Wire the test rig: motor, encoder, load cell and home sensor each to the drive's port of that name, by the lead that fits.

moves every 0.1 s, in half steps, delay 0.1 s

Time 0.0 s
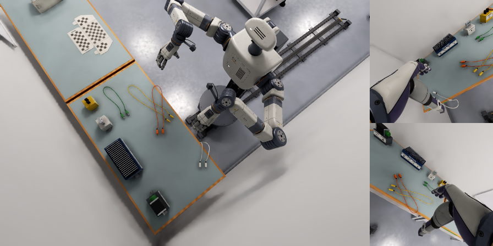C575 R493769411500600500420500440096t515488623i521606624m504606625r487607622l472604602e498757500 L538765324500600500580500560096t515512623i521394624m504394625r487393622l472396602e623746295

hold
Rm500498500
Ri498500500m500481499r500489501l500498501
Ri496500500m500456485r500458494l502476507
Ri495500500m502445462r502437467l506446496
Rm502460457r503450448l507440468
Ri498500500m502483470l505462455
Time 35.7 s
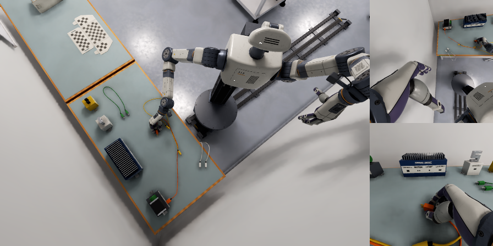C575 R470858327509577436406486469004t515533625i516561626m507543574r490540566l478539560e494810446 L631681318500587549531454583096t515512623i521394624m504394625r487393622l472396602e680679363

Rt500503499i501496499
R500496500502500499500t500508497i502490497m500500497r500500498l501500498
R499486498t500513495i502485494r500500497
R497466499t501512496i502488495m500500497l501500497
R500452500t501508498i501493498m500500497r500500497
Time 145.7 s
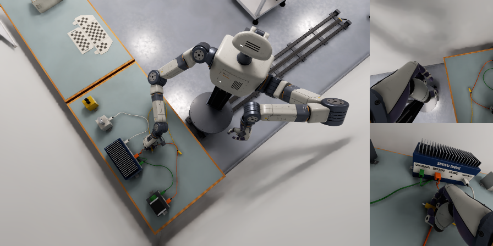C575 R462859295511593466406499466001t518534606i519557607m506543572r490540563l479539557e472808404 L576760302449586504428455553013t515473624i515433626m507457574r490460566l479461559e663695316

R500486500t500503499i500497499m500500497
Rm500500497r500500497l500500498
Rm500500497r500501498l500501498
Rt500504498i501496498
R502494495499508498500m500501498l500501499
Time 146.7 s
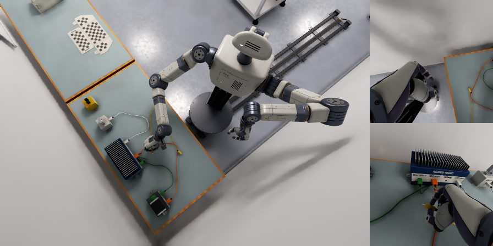C575 R464851291505593463401500485002t518534607i519557608m506544565r490541558l478541553e476809395 L576760302449586504428455553013t515473624i515433626m507457574r490460566l479461559e663695316

R520504461499538498500t500504498i501496498r500501499
R519512466500536500500
R515524472500536500500m500500501l501500500
R512536483498536501500
R505540493498528501500r500500501
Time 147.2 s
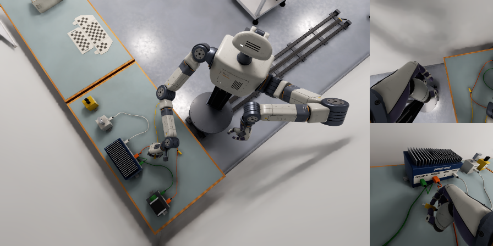C575 R469853281494593463402501519002t518534607i519557608m506545564r490542557l478542552e488811377 L576760302449586504428455553013t515473624i515433626m507457574r490460566l479461559e663695316

R502538499500514500500
R500526500t500502499i500498499
Rt501500500i500499500r500500499
R500502500t500498500i500502500
Rt500495501i500505500
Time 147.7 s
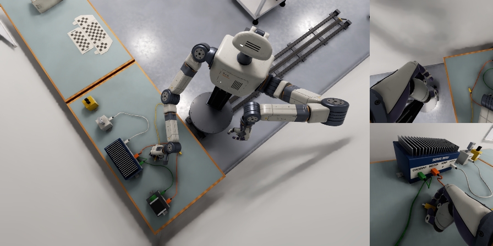C575 R469861280489593464405501531002t518534607i519557609m506545564r490542558l479542552e494812373 L576760302449586504428455553013t515473624i515433626m507457574r490460566l479461559e663695315

Rt499493500i499510500m500499502r500500502l500499502
Rt500496500i499507500m500499505
Ri499504499m500499507r500498506l500498505
Rm500500506
Rm500500504r500500503l500500503
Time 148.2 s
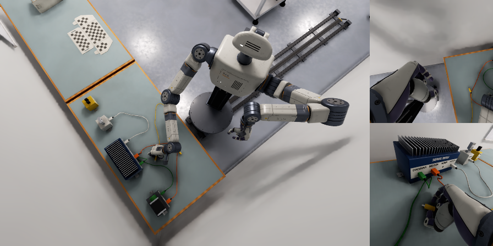C575 R469861280489593464405501531012t518527607i518566608m506544569r490541560l478540555e494812373 L576760302449586504428455553013t515473624i515433626m507457574r490460566l479461559e663695315

Rr500500502l500500502
R500492500m500500502r500500502
R501476502
R503462510r500500502l501500501e481492507
R508456525r500500501
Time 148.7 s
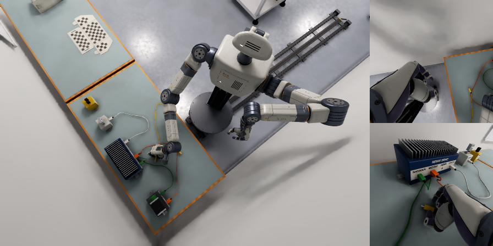C575 R469858281489593464405501531012t518527607i517566608m506544574r490540565l478539559e493812373 L576760302449586504428455553013t515473624i515433626m507457574r490460566l479461559e663695315

R512460537
R512470541
R509482531
R506492517
R502498504
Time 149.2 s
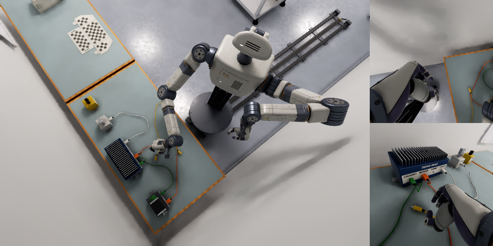C575 R472850289489592464405501531012t518527607i517566608m506544574r490541566l479539559e488813380 L576760302449586504428455553013t515473624i515433626m507457574r490460566l479461559e663695315

hold
hold
R495518476503496501500
R487536453504492500500
R487546453504490500500
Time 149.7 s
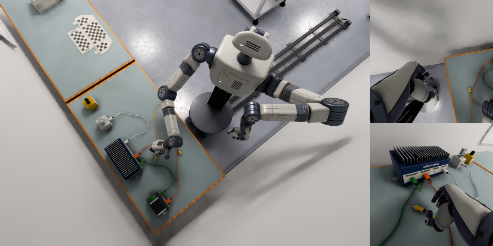C575 R471852286489593465404500529012t518527607i517566608m506544574r490540566l479539559e489813379 L576760302449586503428455553013t515473624i515433626m507457574r490460566l479461559e663695315

R491548464504490500500t500505500i501495500
R495544482
R499532494i501495500
R500520500i500495500
Ri500495500
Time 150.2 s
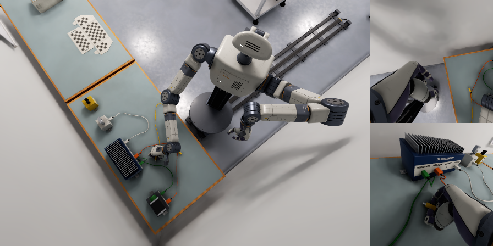C575 R470863280491594467403500524005t518532607i518561608m506544574r490541566l479539559e494812373 L576760302449586504428455553013t515473624i515433626m507457574r490460566l479461559e663695316

Rt500502500i500495500
R500500500t500501500i500499500
R500494500t500501498i500498498m500500499r500500499e491494500
R500486500t500504497i501495497m500500497r500500497l500500498
R500466500t500505497i501494497
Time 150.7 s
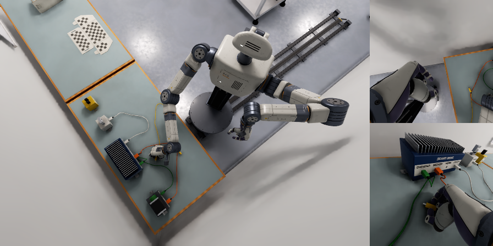C575 R470862280491594467403500524003t518533606i518558608m506544574r490541566l479539559e493812373 L576760302449586504428455553013t515473624i515433626m507457574r490460566l479461559e663695315

R500454500t500502499i500497499m500500497r500500497l501500497
R500464500t500501500i500498499m500500497r500500497
R500486500m500500497r500500497l500500498
Rm500500497r500500497l500500498
Rm500500497l500500498
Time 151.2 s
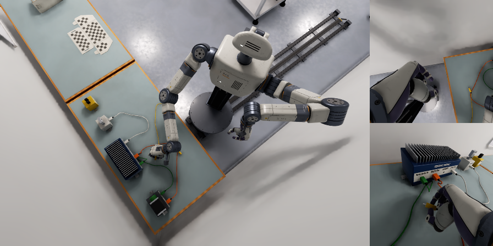C575 R470855280491594466403500524002t518534606i518558608m506544569r490540561l479540555e491810373 L576760302449586504428455553013t515473624i515433626m507457574r490460566l479461559e663695316

hold
R489494514500502500500t501503499i501496499m500501498r499501499l500501499
R468482539499506498500
R447474565501510497500
R435470580501514497500e449496564
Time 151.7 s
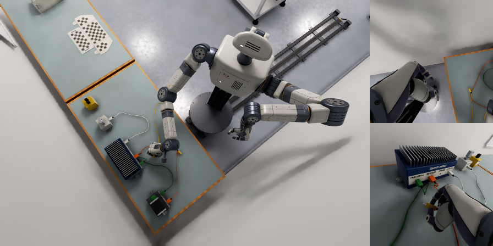C575 R465852285491594466404500527002t518534606i519557608m506545565r490541559l478541553e489810376 L577760302449586504428455553013t515473624i515433626m507457574r490460566l479461559e663695316

R430470584499516498500e447492569
R430474587498516496500t500504498i500495497r500501499l500501499
R430480587500514496500t500505498i501494497m500500499r500501498
R428484588501514497500t500503499i501496498
R428488588499514498500
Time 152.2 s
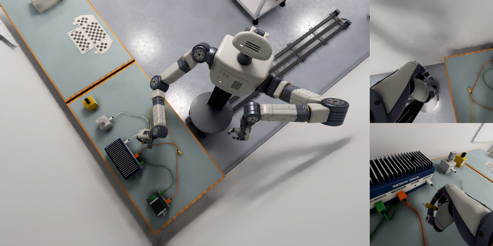C575 R447846307489594467408503540002t518534606i519557608m506545565r490542557l478541552e476809394 L576760302449586504428455553013t515473624i515433626m507457574r490460566l479461559e663695315

R428494588499516498500r500501500e466482575
R426496589499516498500m500500501
R428498588499514498500
R426500589499514498500
R428500588499514498500
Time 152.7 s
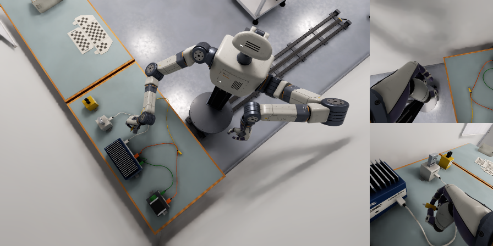C575 R428845330486594468414505551002t518533607i519557608m506545565r490543557l478542552e468805413 L576760302449586504428455553013t515473624i515433626m507457574r490460566l479461559e663695315

R427502590499516498500e481470565
R427502590499516498500e483466564
R428502588499516498500e487468558
R428504588498514496500e491470554
R430506587499514498500e493468548
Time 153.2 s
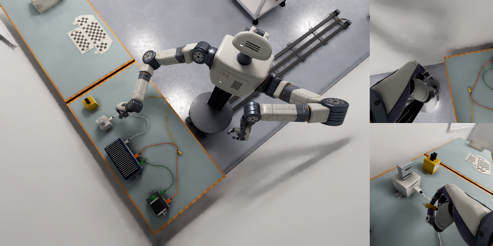C575 R409845354484594469422507563002t518533607i519557608m506545565r490543557l478542552e464798430 L576760302449586504428455553013t515473624i515433626m507457574r490460566l479461559e663695316

R427504586499516498500
R425506587499516498500
R424506585497514499500
R423508583497514499500
R421510580499516498500t501504498
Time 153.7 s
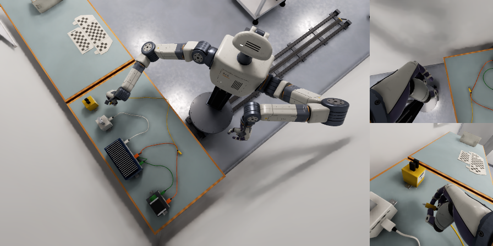C575 R389847376481593469431510572002t518533607i519557608m506545565r490543557l478542552e463791440 L576760302449586504428455553013t515473624i515433626m507457574r490460566l479461559e663695315

R422514564499514498500t501505498i500495498m500500499
R423520543498512501500t501506497i501495497m500500498r500500499l501500499
R437526516498510501500i501494497
R452528493500508500500t501507496l500500499
R471520483500506500500t501508496i501493496r500501499
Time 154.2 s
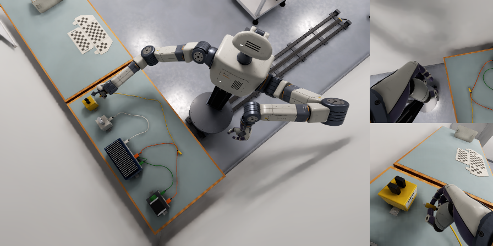C575 R371852388479593470440512579002t518534606i519557608m506545563r490542557l479542551e462792434 L576760302449586504428455553013t515473624i515433626m507457574r490460566l479461559e663695315

R488508486m500500499
Ri501492496
hold
hold
hold
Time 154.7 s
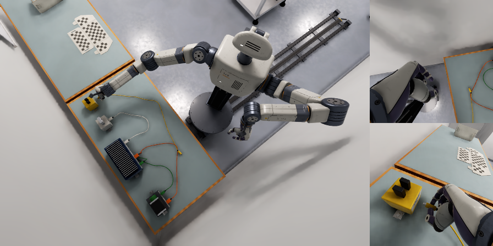C575 R368853386479593470441512580001t518534606i519556608m506545563r490543556l478542551e462794426 L576760302449586504428455553013t515473624i515433626m507457574r490460566l479461559e663695315

hold
R502502499
R502502499
hold
hold
hold
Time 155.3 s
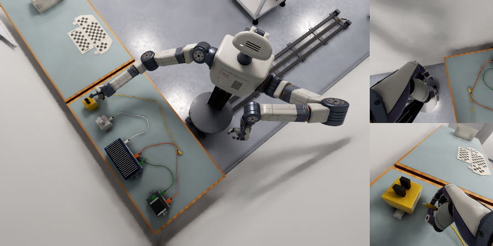C575 R368854386479593470441512580001t518534606i519556608m506545563r490543556l478542551e462794426 L576760302449586504428455553013t515473624i515433626m507457574r490460566l479461559e663695315

R488500495508502489500
R479498490516504478500
R481496485513502482500
R488498486
R491498491
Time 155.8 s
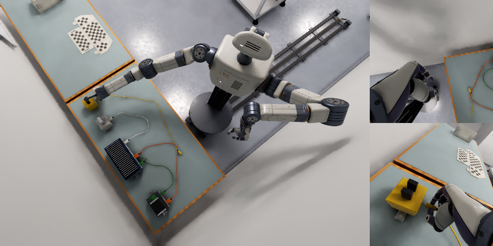C575 R365854384489597478444512582001t518534606i519556608m506545563r490543556l478542551e460789410 L576760302449586504428455553013t515473624i515433626m507457574r490460566l479461559e663695316

R491498496
R491500496
R494500492t500506498i501494497
R497500490t501506497
Rt502507497i502493496
